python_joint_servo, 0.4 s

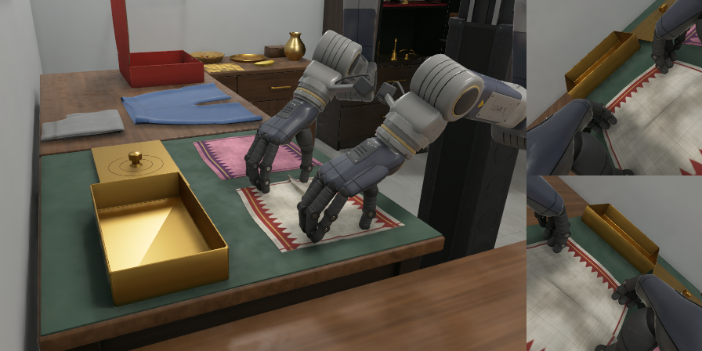R joints -64 6 22 101 -24 -74 39, 408 26 16, 4 6 -100, 100 7 4, 70, tips 15 4 124, 21 89 125, 4 89 125, -12 90 122, -28 92 108. L joints 10 -6 0 112 19 -71 -25, 416 190 16, 2 -6 -100, -96 27 -4, 70, tips 15 -4 124, 21 -89 125, 4 -89 125, -13 -89 122, -28 -92 108. Torso joints 572. Base. Camera 804 659 359, -45 -80 -41, -88 48 1
right.servo_j([-1.123, 0.098, 0.375, 1.771, -0.423, -1.285, 0.686])
right.gripper.move(0.070)
right.move_thumb(0.015, 0.004, 0.124)
right.move_index(0.021, 0.089, 0.125)
right.move_middle(0.004, 0.089, 0.125)
right.move_ring(-0.012, 0.090, 0.122)
right.move_little(-0.028, 0.092, 0.108)
left.servo_j([0.169, -0.112, -0.001, 1.960, 0.335, -1.246, -0.436])
left.gripper.move(0.070)
left.move_thumb(0.015, -0.004, 0.124)
left.move_index(0.021, -0.089, 0.125)
left.move_middle(0.004, -0.089, 0.125)
left.move_ring(-0.013, -0.089, 0.122)
left.move_little(-0.028, -0.092, 0.108)
torso.move(0.572)
base.move(0.000, 0.000, 0.000)

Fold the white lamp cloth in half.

right.servo_j([-1.119, 0.100, 0.376, 1.762, -0.429, -1.273, 0.685])
right.move_little(-0.027, 0.092, 0.109)
left.servo_j([0.169, -0.105, -0.001, 1.944, 0.340, -1.232, -0.440])
left.move_thumb(0.015, -0.004, 0.125)
left.move_middle(0.004, -0.090, 0.125)
left.move_ring(-0.012, -0.090, 0.122)
left.move_little(-0.027, -0.092, 0.108)
